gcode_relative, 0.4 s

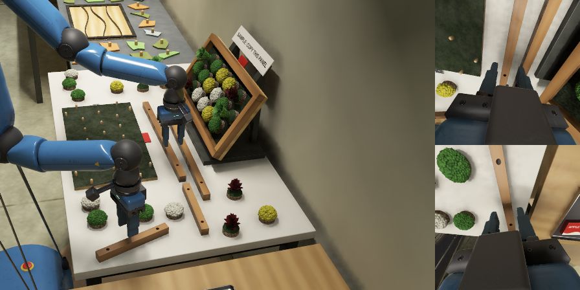R 387 -392 77, 0 0 -100, 32 -95 0, 38. L 594 -38 86, 0 0 -100, 100 5 0, 38. Base. Camera 218 -1415 1027, 30 78 -55, 95 -31 8

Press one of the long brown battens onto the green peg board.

T1 G91 G1 X12.9 Y5.9 Z-32.2 A0.0 B0.0 C-0.5 S38.2
